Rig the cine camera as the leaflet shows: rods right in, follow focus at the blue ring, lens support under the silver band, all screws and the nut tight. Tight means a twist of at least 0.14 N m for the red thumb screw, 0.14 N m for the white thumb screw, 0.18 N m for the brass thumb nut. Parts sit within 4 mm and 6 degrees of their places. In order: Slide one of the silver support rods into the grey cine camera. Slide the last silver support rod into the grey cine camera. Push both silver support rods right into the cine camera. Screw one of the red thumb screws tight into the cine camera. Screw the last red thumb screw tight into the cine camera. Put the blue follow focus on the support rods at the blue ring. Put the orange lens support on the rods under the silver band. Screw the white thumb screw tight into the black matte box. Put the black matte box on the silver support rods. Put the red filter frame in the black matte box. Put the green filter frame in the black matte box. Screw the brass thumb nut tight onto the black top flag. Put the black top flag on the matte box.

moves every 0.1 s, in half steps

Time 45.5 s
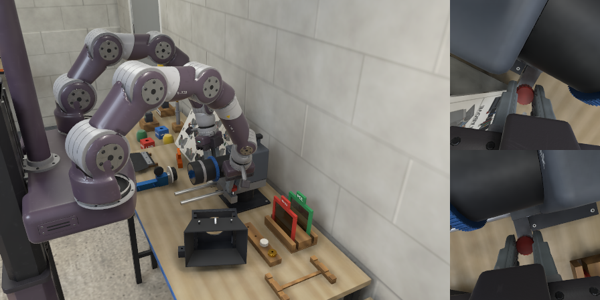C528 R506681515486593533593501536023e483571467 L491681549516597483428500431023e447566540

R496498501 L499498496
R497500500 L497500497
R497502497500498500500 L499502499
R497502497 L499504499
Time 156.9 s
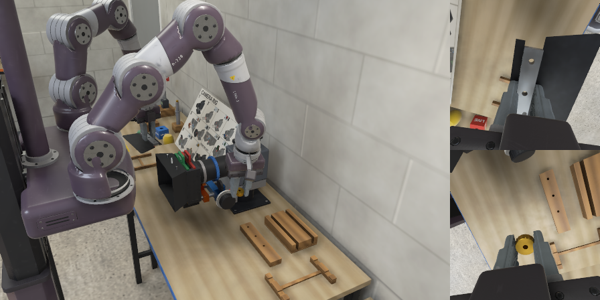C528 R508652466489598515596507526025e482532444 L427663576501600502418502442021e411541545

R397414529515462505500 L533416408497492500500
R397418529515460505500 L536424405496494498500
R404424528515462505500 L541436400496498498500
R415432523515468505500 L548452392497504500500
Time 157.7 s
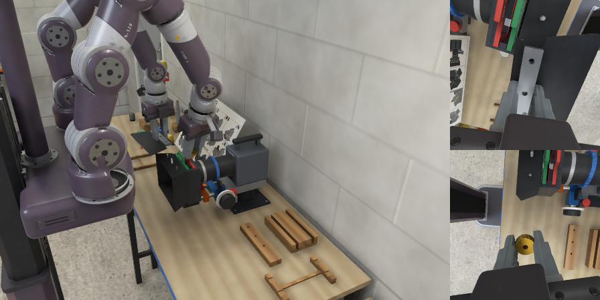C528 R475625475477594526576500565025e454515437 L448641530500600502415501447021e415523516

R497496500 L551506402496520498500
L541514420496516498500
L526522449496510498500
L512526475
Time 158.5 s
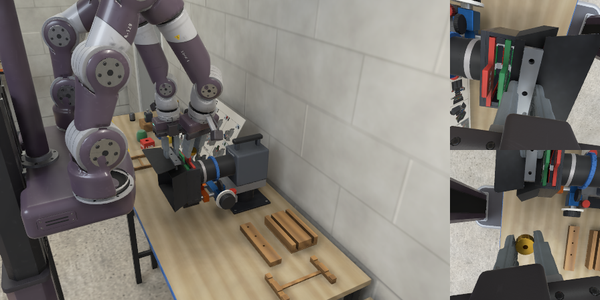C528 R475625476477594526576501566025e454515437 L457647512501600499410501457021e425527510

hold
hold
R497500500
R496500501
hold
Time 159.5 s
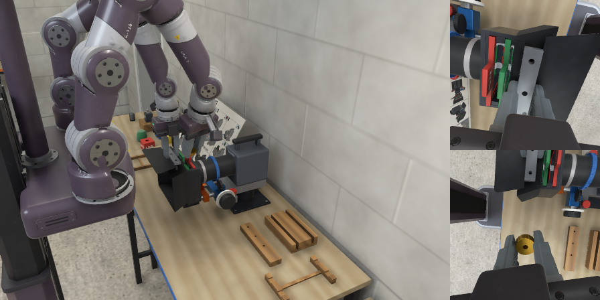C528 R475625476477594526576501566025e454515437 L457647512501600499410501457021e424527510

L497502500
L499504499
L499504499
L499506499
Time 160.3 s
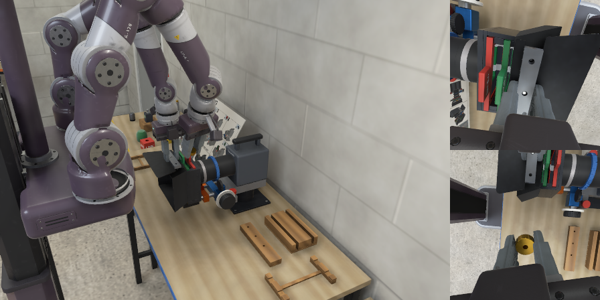C528 R475625476477594526576501566025e454515437 L457651512502600500410502457021e427529510

L497510500
L499510499
L499510499
L497508500
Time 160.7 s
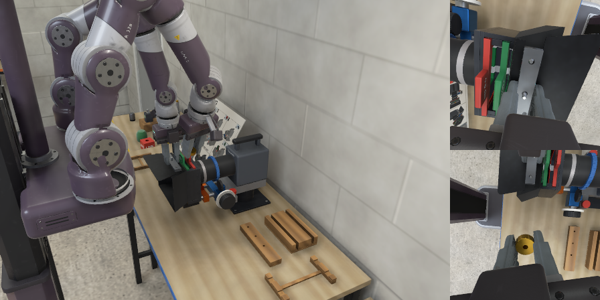C528 R475625476477594526576501566025e454515437 L457653512502600500410502457021e429531510

L497504500
hold
hold
L497498500
hold
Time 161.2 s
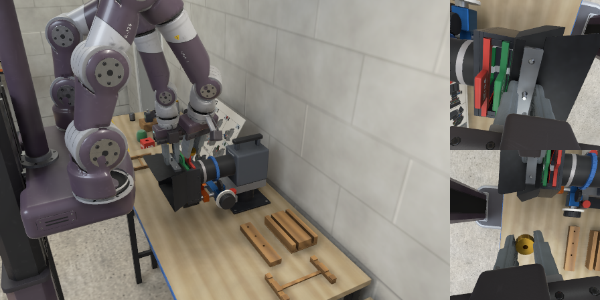C528 R475625476477594526576501566025e454515437 L457653512502600500410502457021e429531510

hold
L499498499
L499500499500500500515
L499500499500500500508
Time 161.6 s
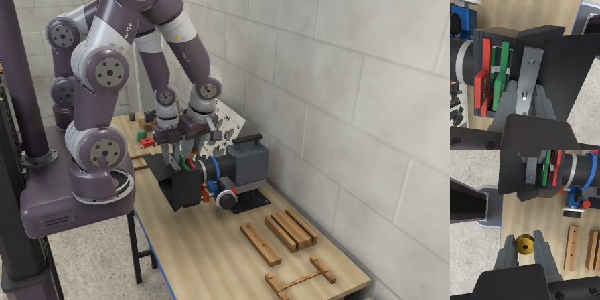C528 R475625476477594526576501566025e454515437 L457653512502600500410502457036e429531510

hold
hold
hold
R497500503500494500500 L497486500
R494502508500488497500 L497472500
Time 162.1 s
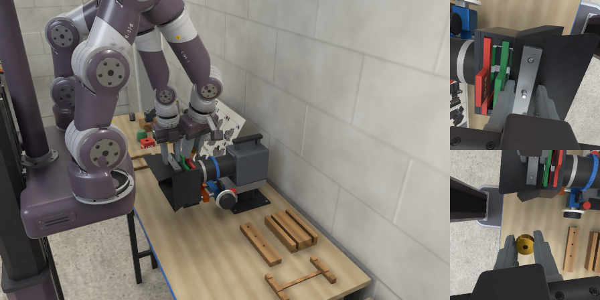C528 R475625476476594525574501568025e454515438 L457652512502600500410502457029e428531510

R488506516500480494500 L491460517496500498500
R483510523500470492500 L478454539490500495500
R477514531499460490500 L464454565483502494500
R474518540501452489500 L454460586479502492540
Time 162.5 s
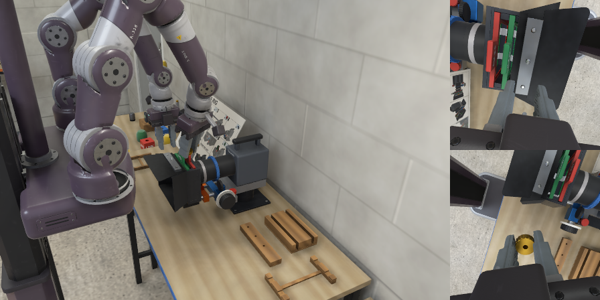C528 R471628482477595519554497584025e455516442 L452642522506599491409501458029e418525515

R472518544502446487500 L450464597475502490540e452486557
R474520543501444486500e502506526 L450466600475500490540e469488564
R477520543501442486500e492516542 L455468593478500490531
R477520543499442487500 L457474580482502492500
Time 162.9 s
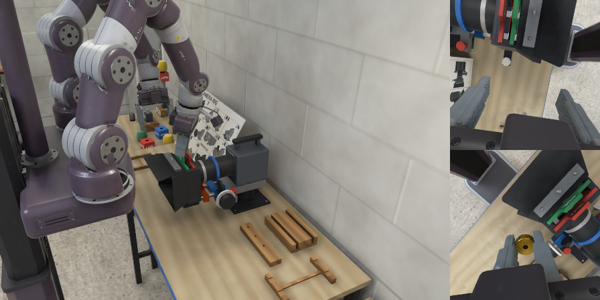C528 R466633491480598509514494599025e454519452 L442635543514595473409501458093e409523528

R475518544501444486500 L466478561487502495500
R475520544502444487500 L475486541490500498500
R477520543502442487500 L486492521494500500500
R477520543502442487500 L494496505
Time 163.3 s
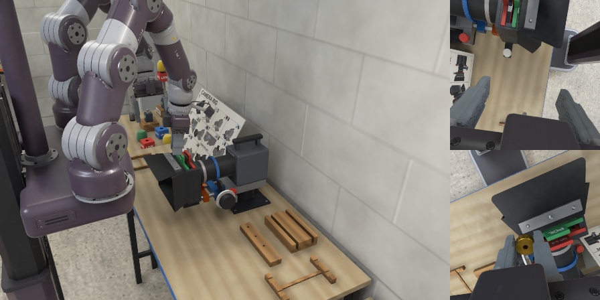C528 R461637500487599502476494597025e451524462 L438633551516593466409500459093e406524535

R478520541502444487500
R478518539502446487500
R481518536501454489500
R484518530502462490500
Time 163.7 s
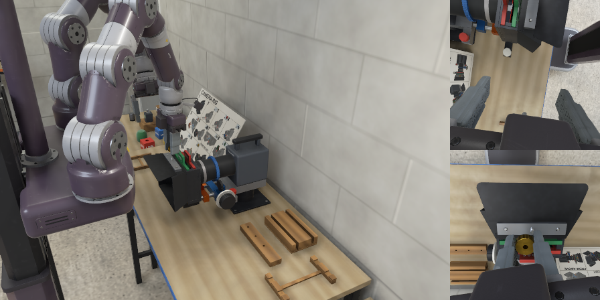C528 R457642509495600499440498580025e447528470 L438633552515593466409500459093e406524535

R489522518502474493500
R494528508502486496500 L500498497
R499522501
R499508499
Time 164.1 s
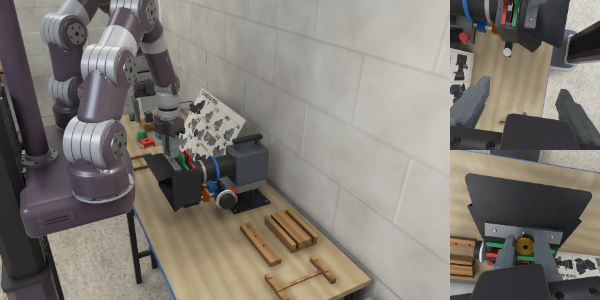C528 R456647512499600499430500571025e446532475 L438633552515593467409500459093e406524535

hold
hold
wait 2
R500498497
R502498496
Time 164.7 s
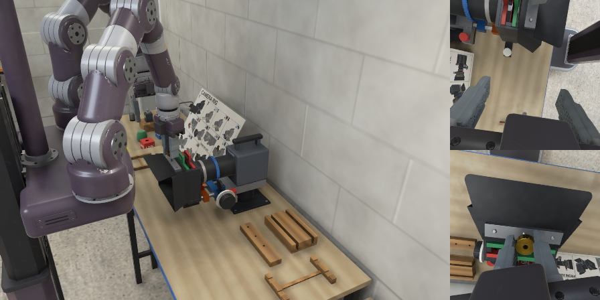C528 R456647512499600499430500571025e446532475 L438633552515593466409500459093e406524535

hold
hold
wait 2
R499500496
R500502494
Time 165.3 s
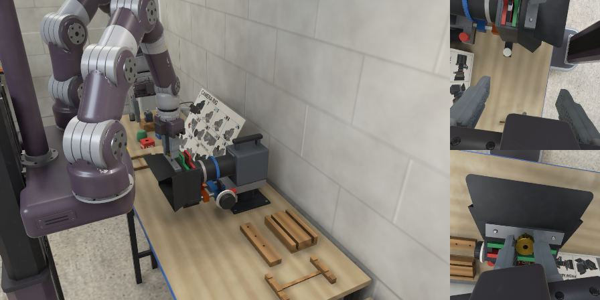C528 R456647512499600499430500571025e446532475 L438633552515593466409500459093e406524535

R499504496
R500504497
R499504499
R499506499
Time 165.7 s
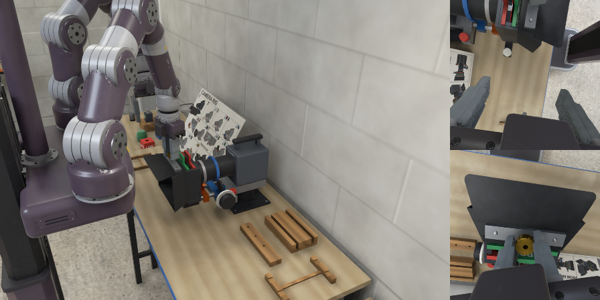C528 R456649512499600499430500571025e446533475 L438633552515593466409500459093e406524535

R500510497
R500510497
R499508496
hold
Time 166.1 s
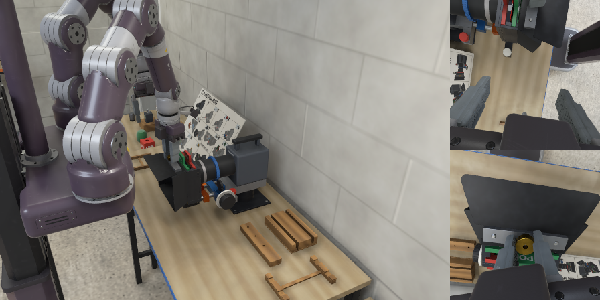C528 R456651512499600499430500571025e447534476 L438633552515593467409500459093e406524535

hold
R500500497500544500500
R500500497500590500500
R500500497500608500500
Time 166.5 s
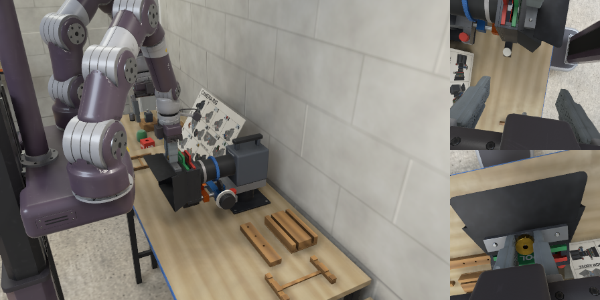C528 R456651512499600499466500594025e447534476 L438633552515593466409500459093e406524535

R500500497500608500500
R500500497497608500500
R500500497497608500500
R499500496499608499500
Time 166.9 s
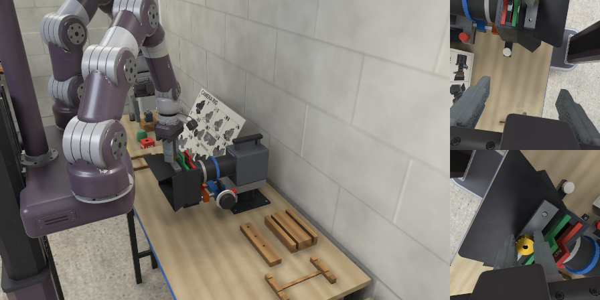C528 R456651512499600499545501590025e447534476 L438633552515593466409500459093e406524535

R499500496499608499500
R499500496499608501500
R499500496499608501500
R499500496499608501500
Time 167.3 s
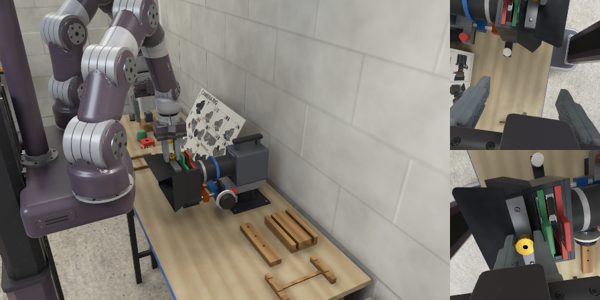C528 R456651512499600500595501530025e447534476 L438633552515593466409500459093e406524535

R499500496499608501500
R499500496499608501500
R499500496499608501500
R499500496499610501500
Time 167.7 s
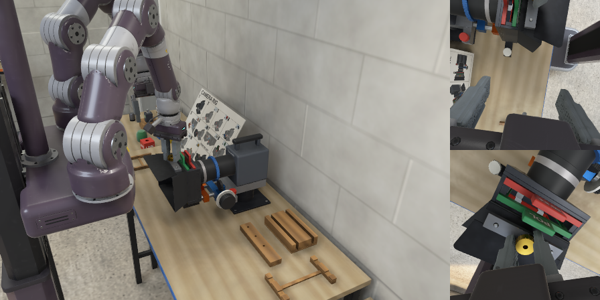C528 R456651512499600499587500451025e447534476 L438633552515593466409500459093e406524535

R497500497500610500500
R497500497499608499500
R499500496499608499500
R500500497500608500500
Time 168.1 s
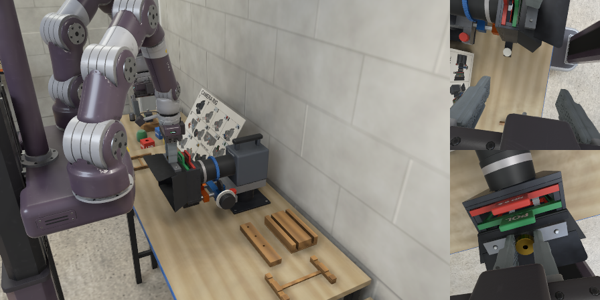C528 R456651512499600499534499406025e446534476 L438633552515593466409500459093e406524535

R500500497500608500500
R499500496497608500500
R499500496497608500500
R499500496499608499500
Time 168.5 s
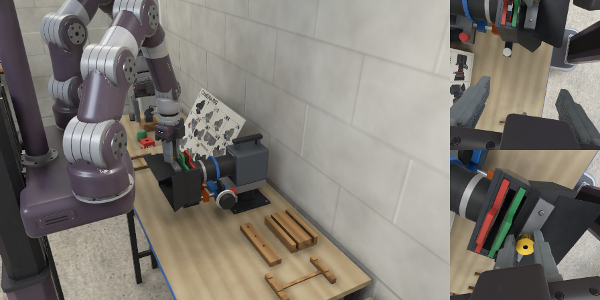C528 R456651512499600499446499416025e447535476 L438633552515593466409500459093e406524535

R499500496499608499500
R499498496500608500500
R499500499499594501515
R499500499499518501505
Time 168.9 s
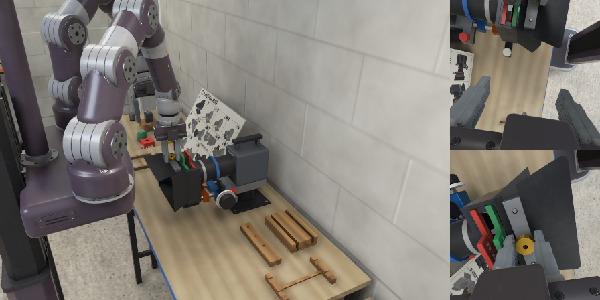C528 R456651512499600499405498469039e447535476 L438633552515593467409500459093e406524535

R499500499500436500500
R499498499500396500500
R500496497500388500500
R500498497501388501500
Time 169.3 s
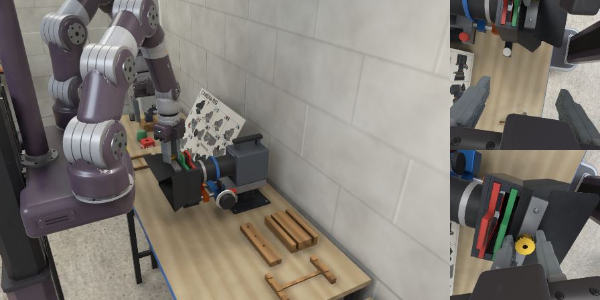C528 R456651512499600499452499412030e446535476 L438633552515593466409500459093e406524535

R500498497501388501500
R500498497500388500500
R499498496500390500500
R497500497500390500500
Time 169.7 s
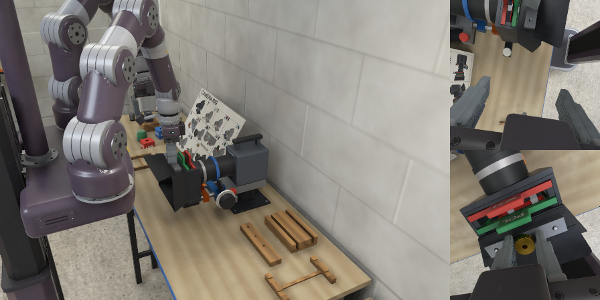C528 R456651512499600499532499405030e447535476 L438633552515593466409500459093e406524535

R499500499500390500500
R500498497500388500500
R500498497500390500500
R499498496501390501500
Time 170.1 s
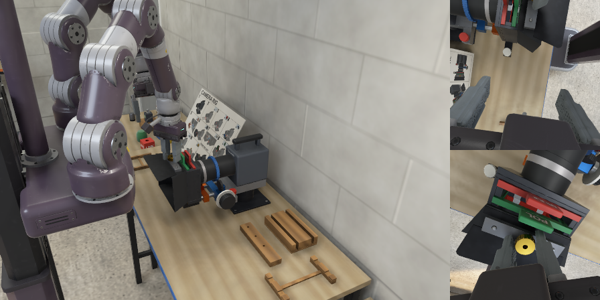C528 R456651512499600499591500460030e446535476 L438633552515593466409500459093e406524535

R497498497500390503500
R499498499500388500500
R500500497500388500500
R500500497500390500500
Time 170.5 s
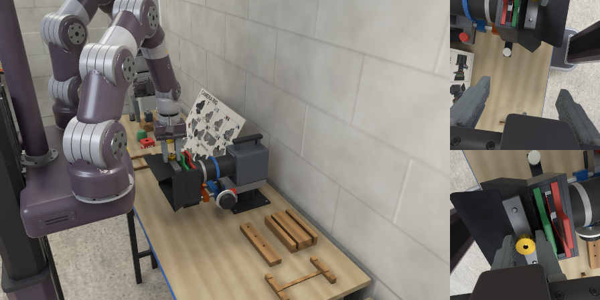C528 R456651512499600498591502541030e447535476 L438633552515593466409500459093e406524535

R500498497500390500500
R499498499501390501500
R499498499501390501500
R500498497503388500500
